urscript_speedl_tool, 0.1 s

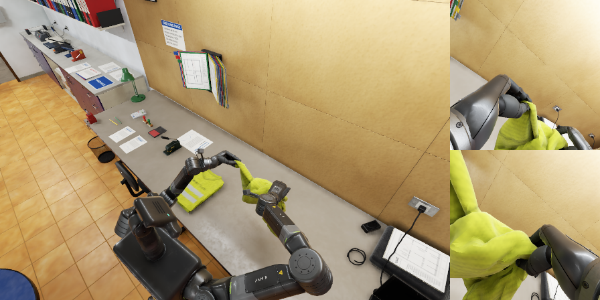R 199 916 677, 23 91 35, 50 -42 76, 10, tips 16 26 125, 22 52 126, 2 50 127, -13 48 122, -28 87 110. L 19 827 809, 93 18 -31, -31 0 -95, 0, tips 13 -42 124, 22 -50 126, 3 -50 126, -12 -47 122, -27 -49 109. Base. Camera 1359, -4 68 74, 100 6 0

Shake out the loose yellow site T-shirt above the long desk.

speedl(in_tool([0.000, 0.000, 0.000, 0.00, 0.00, 0.00]), a=5) # right
rq_move(254) # right
set_thumb([0.000, 0.000, 0.000]) # right
set_index([0.000, 0.000, 0.000]) # right
set_middle([0.000, 0.000, 0.000]) # right
set_ring([0.000, 0.000, 0.000]) # right
set_little([0.000, 0.000, 0.000]) # right
speedl(in_tool([0.000, 0.000, 0.000, 0.00, 0.00, 0.00]), a=5) # left
rq_move(255) # left
set_thumb([0.000, 0.000, 0.000]) # left
set_index([0.000, 0.000, 0.000]) # left
set_middle([0.000, 0.000, 0.000]) # left
set_ring([0.000, 0.000, 0.000]) # left
set_little([0.000, 0.000, 0.000]) # left
set_base([0.000, 0.000, 0.00])
